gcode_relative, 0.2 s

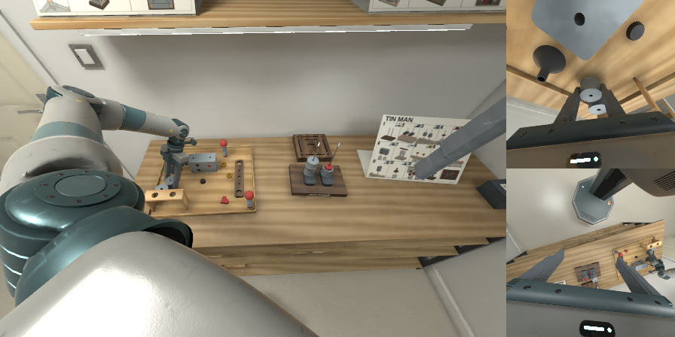R 410 -106 1360, -4 19 -98, -26 95 19, 128. L 317 662 833, -47 1 -88, -1 -100 0, 48. Base. Head 36 51. Camera 117 48 1582, 51 37 -78, 59 -81 0

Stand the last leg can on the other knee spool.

T2 G91 G1 X23.3 Y-11.0 Z27.5 A-0.1 B0.0 C-0.8 S38.0
